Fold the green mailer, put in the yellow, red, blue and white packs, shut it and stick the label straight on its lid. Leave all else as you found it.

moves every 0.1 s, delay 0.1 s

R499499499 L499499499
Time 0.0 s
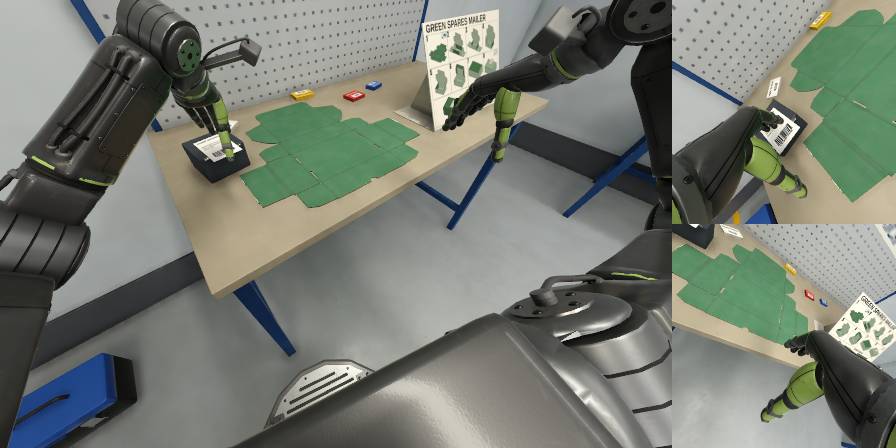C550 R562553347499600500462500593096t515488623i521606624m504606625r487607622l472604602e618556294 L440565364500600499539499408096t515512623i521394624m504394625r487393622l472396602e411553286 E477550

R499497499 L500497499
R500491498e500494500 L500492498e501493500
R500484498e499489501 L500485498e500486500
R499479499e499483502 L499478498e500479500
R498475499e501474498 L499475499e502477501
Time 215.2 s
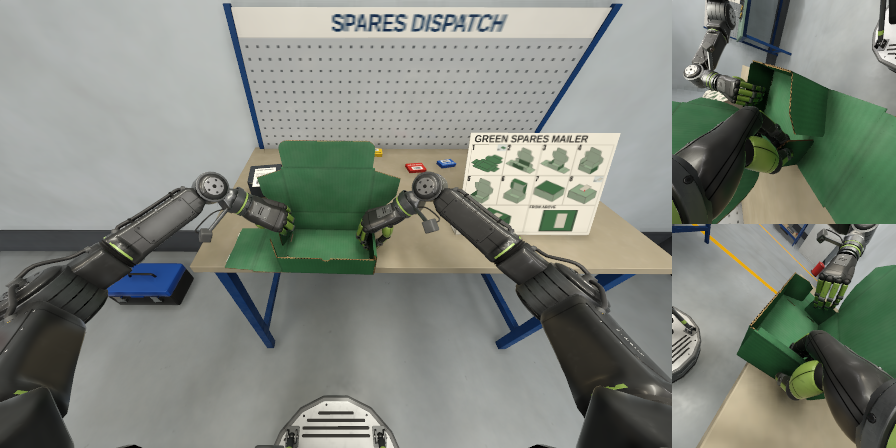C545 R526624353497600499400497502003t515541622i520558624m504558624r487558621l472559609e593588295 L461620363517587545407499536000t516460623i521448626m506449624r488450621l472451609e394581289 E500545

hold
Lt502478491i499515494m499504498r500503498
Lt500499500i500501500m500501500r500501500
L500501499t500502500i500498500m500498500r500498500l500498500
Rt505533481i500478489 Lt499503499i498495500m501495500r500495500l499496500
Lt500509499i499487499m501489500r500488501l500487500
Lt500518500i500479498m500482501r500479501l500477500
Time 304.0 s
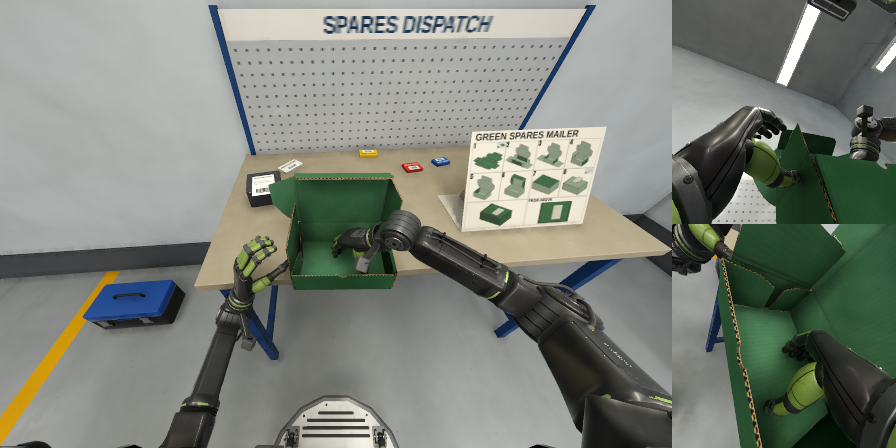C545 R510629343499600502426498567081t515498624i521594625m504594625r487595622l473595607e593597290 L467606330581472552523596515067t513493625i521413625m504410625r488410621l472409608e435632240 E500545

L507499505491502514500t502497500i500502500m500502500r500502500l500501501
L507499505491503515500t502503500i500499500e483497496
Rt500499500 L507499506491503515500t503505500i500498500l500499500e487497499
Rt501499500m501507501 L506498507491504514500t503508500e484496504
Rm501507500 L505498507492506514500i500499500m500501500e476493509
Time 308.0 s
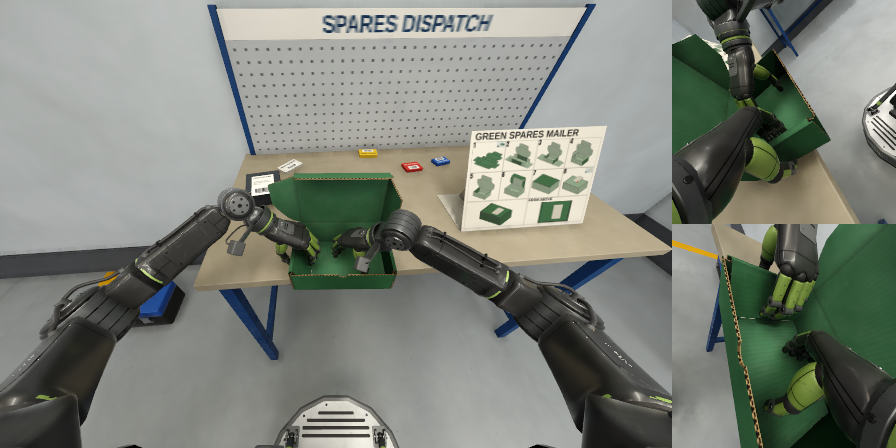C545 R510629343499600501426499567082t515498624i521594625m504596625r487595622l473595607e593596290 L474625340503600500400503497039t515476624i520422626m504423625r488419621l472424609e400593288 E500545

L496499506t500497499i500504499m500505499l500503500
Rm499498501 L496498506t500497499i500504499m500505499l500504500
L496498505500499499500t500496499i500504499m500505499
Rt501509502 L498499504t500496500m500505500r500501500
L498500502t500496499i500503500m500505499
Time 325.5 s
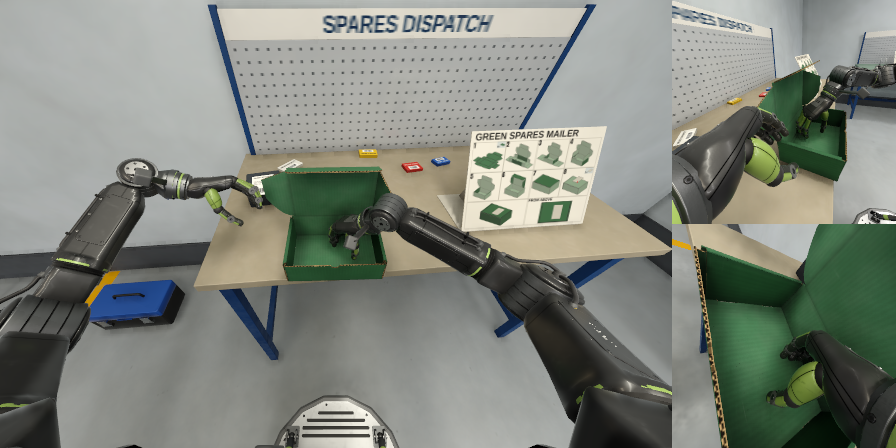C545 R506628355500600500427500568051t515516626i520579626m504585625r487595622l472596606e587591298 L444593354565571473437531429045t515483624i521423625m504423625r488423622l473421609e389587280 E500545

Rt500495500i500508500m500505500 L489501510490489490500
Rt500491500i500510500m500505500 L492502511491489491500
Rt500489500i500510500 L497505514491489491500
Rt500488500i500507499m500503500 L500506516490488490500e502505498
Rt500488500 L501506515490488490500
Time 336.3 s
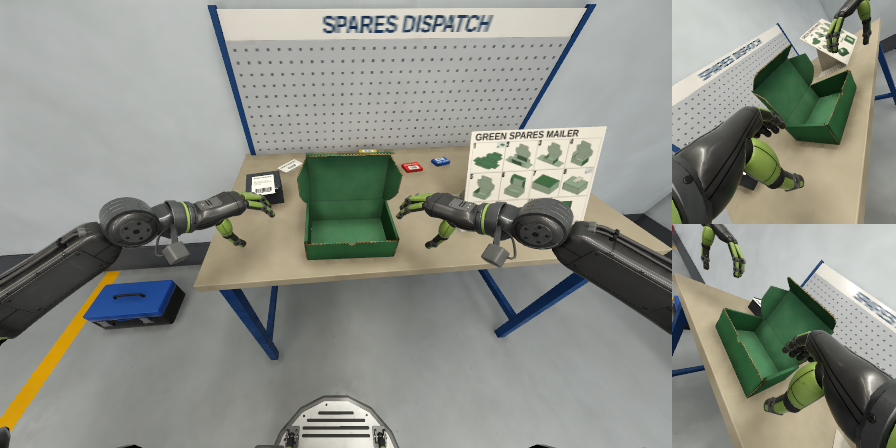C545 R548596343470590530436457564079t515499625i521594626m504594625r487595622l472595607e628572258 L451596344531590530436543436080t515501624i521406625m504406626r487405622l473404607e373578258 E500545

R502498499500500499500
R507497503501500498500
R513496508503500496500e499505500
R519495511504501494500e498508500
R525493513505501493500e498508499
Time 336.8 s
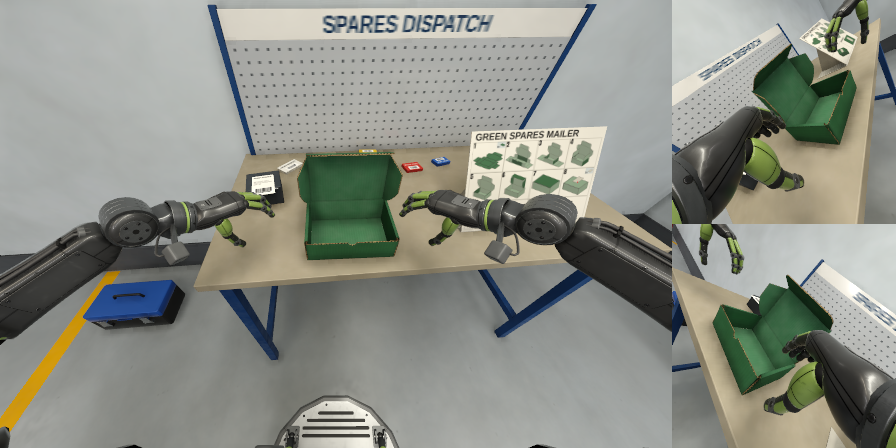C545 R551594345473591532435458563079t515499625i521594626m504594625r487595622l472595607e628573258 L451596344531590530436543436080t515501624i521406625m504406626r487405622l473404607e373578258 E500545

R532491514506501491500e498510497 L500499499
R538492513505502490500e498511496
R543492511505502490500e498512495
R546492508504501491500e497513495
R548494504503501491500e497513493
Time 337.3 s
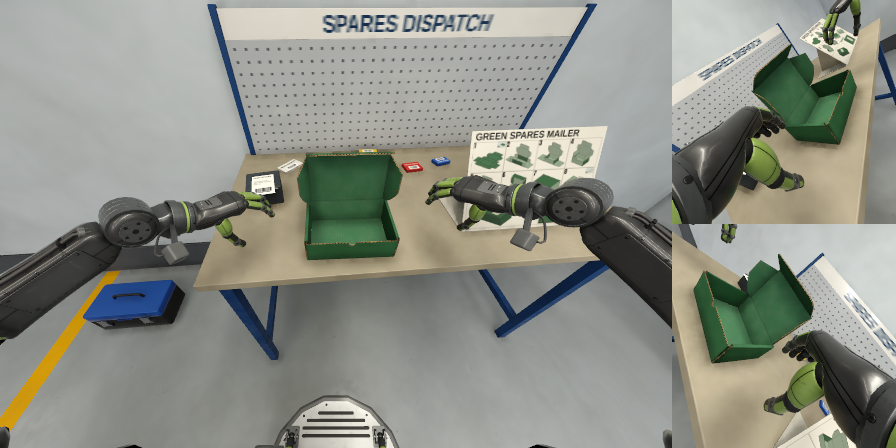C545 R573590353491590542430464561079t515500625i521594626m504594625r487595622l472595607e627579256 L451596344531590530436543436080t515501624i521406625m504406626r487405622l473404607e373578258 E500545

R546496500503501492500e498510492
R543498497502501493500e498510492
R539498495501501494500e497511494
R532499494501501495500e498508495
R524500494500501496500e499505495
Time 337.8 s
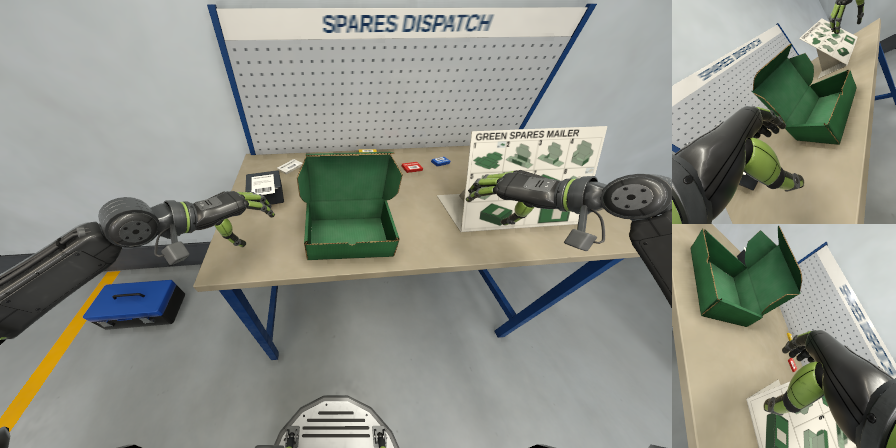C545 R595589353502589545427470561079t515500625i521594626m504594625r487595622l472595607e625584252 L451596344531590530436543436080t515501624i521406625m504406626r487405622l473404607e373578258 E500545

R514499495500500498500e500502497
R506499497500500499500e500500499
hold
hold
hold
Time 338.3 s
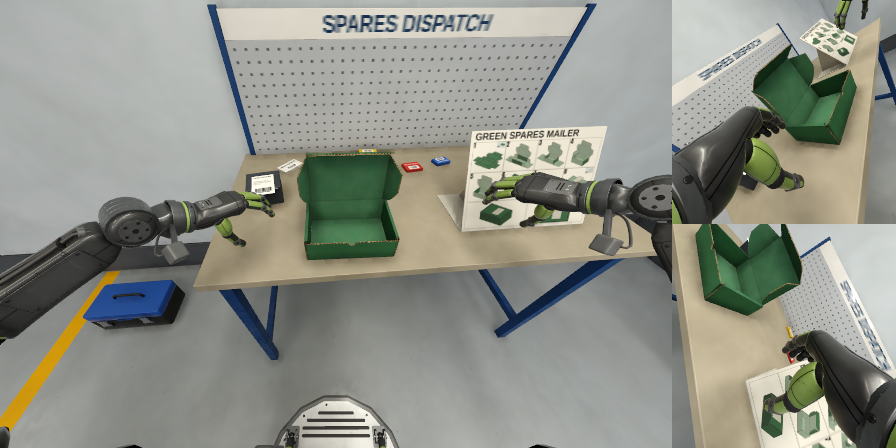C545 R603589351505589545426473561079t515500625i521594626m504594625r487595622l472595607e625586250 L451596344531590530436543436080t515501624i521406625m504406626r487405622l473404607e373578258 E500545

hold
hold
R499498499
R498498499
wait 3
Re495509505
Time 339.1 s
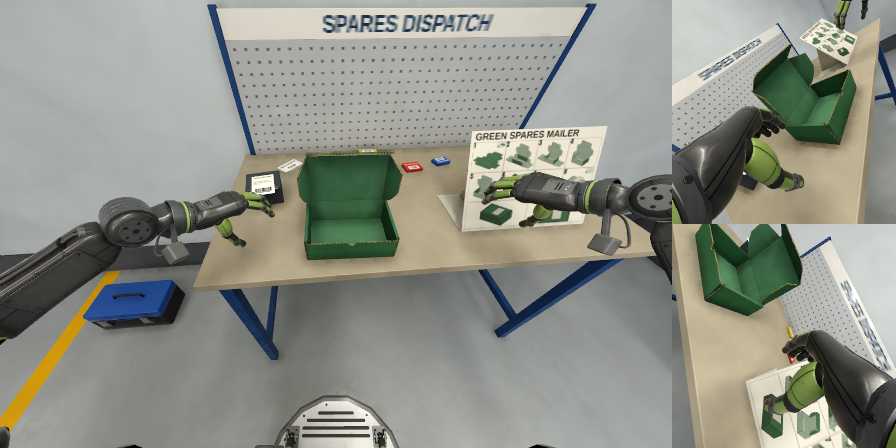C545 R602589351505589545426473562079t515500625i521594626m504594625r487595622l472595607e625586251 L451596344531590530436543436080t515501624i521406625m504406626r487405622l473404607e373578258 E500545

Re486522512
Re479528518
R500498499e476528520
Re475525522
R500498499500500499500e474522523
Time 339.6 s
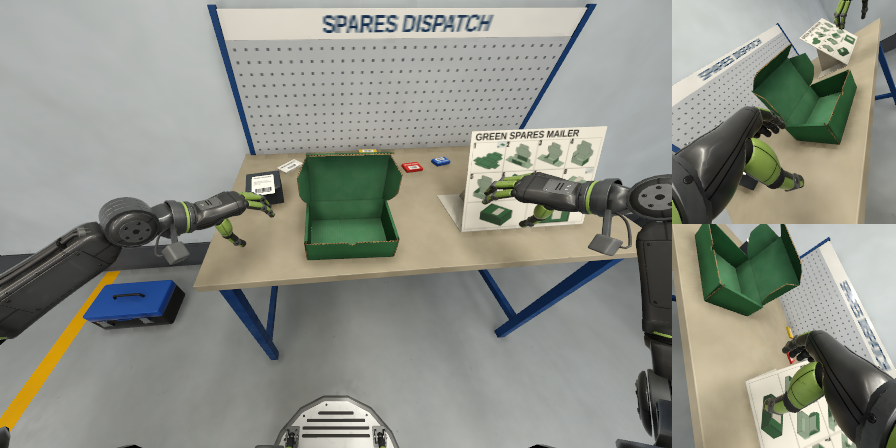C545 R602589351505589545426473561079t515500625i521594626m504594625r487595622l472595607e614599260 L451596344531590530436543436080t515501624i521406625m504406626r487405622l473404607e373578258 E500545

Re472519524
Re471516525
Re471513525
Re477508520
hold
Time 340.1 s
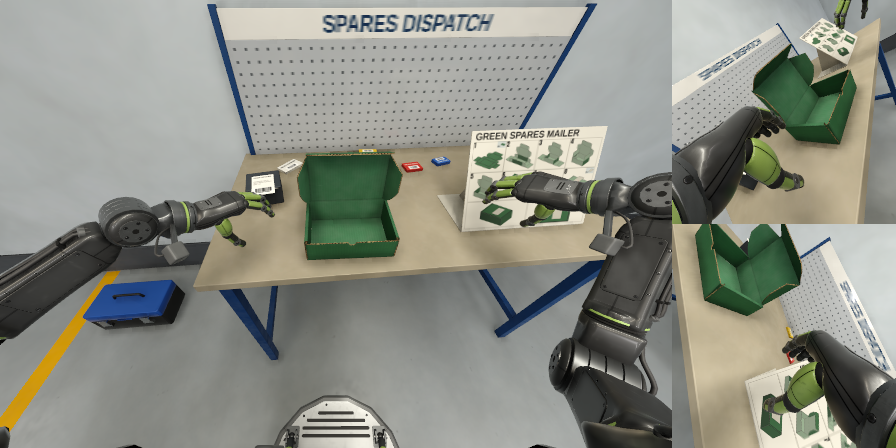C545 R602589351505589545426473561079t515500625i521594626m504594625r487595622l472595607e600607272 L451596344531590530436543436080t515501624i521406625m504406626r487405622l473404607e373578258 E500545

hold
hold
hold
hold
E488500
E462500
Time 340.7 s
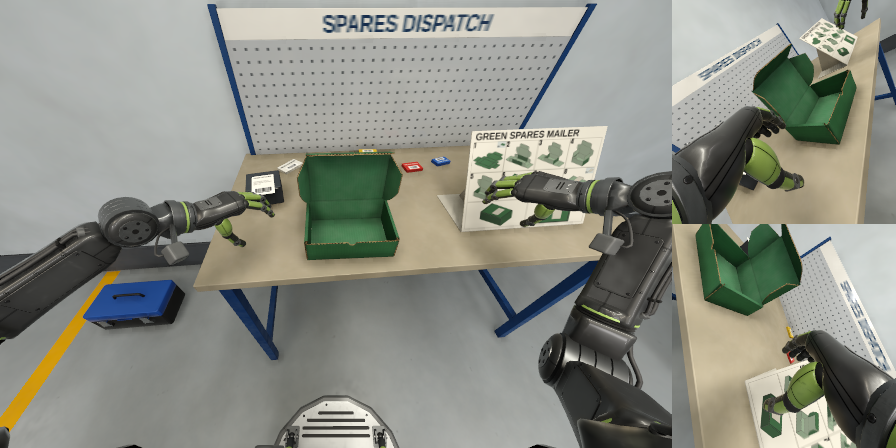C545 R602589351505589545426473561079t515500625i521594626m504594625r487595622l472595607e599607273 L451596344531590530436543436080t515501624i521406625m504406626r487405622l473404607e373578258 E500545

E429500
E403500
E392500
E402500
E431500
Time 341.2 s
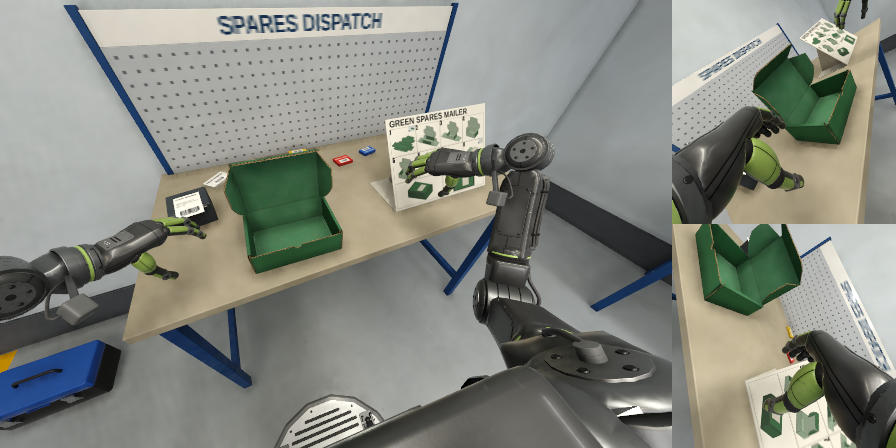C545 R543589383486589543407473525079t515500625i521594626m504594625r487595622l472595607e573607310 L409596314516590540468543415080t515501624i521406625m504406626r487405622l473404607e373578203 E475545

hold
hold
hold
hold
hold
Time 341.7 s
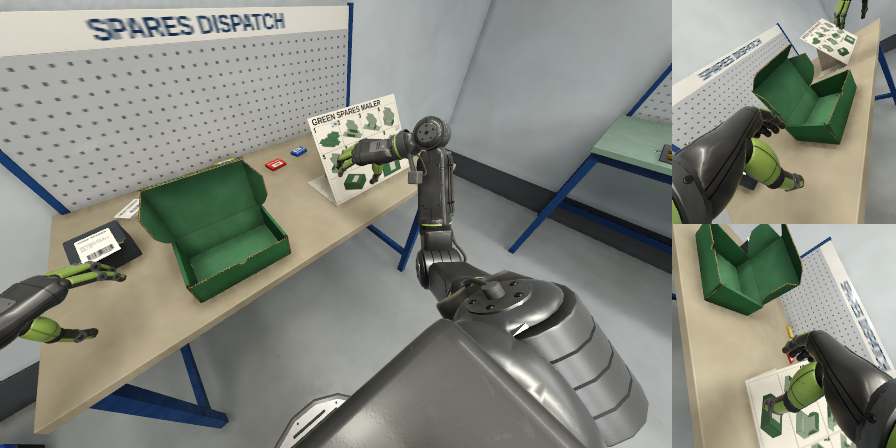C545 R515589388478589540404473508079t515500625i521594626m504594625r487595622l472595607e558607322 L395596296508590542484543411080t515501624i521406625m504406626r487405622l473404607e380578181 E465545

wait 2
B501499503
B502495510
B504489521
B507484531
B510480541
